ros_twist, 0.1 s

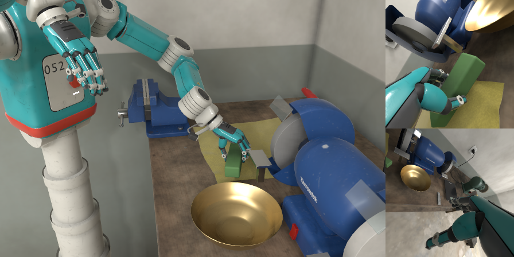R 294 -100 305, 0 0 -100, 100 0 0, 63, tips 10 -8 81, 14 69 82, 3 70 83, -8 70 80, -19 69 68. L 403 200 44, 20 5 -98, -95 -23 -21, 28, tips 13 -11 82, 12 -49 83, 2 -48 82, -9 -47 80, -19 -47 72. Camera 713 -398 492, -52 71 -48, 81 59 0

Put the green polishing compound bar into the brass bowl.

right_twist: {linear: {x: 0.000, y: 0.000, z: 0.000}, angular: {x: 0.00, y: 0.00, z: 0.00}}
right_gripper: {position: 0.063}
right_thumb: {thumb_x: 0.000, thumb_y: 0.000, thumb_z: 0.000}
right_index: {index_x: 0.000, index_y: 0.000, index_z: 0.000}
right_middle: {middle_x: 0.000, middle_y: 0.000, middle_z: 0.000}
right_ring: {ring_x: 0.000, ring_y: 0.000, ring_z: 0.000}
right_little: {little_x: 0.000, little_y: 0.000, little_z: 0.000}
left_twist: {linear: {x: -0.033, y: -0.144, z: 0.108}, angular: {x: -0.01, y: 0.00, z: -0.21}}
left_gripper: {position: 0.014}
left_thumb: {thumb_x: 0.000, thumb_y: 0.000, thumb_z: 0.000}
left_index: {index_x: 0.000, index_y: 0.000, index_z: 0.000}
left_middle: {middle_x: 0.000, middle_y: 0.000, middle_z: 0.000}
left_ring: {ring_x: 0.000, ring_y: 0.000, ring_z: 0.000}
left_little: {little_x: 0.000, little_y: 0.000, little_z: 0.000}
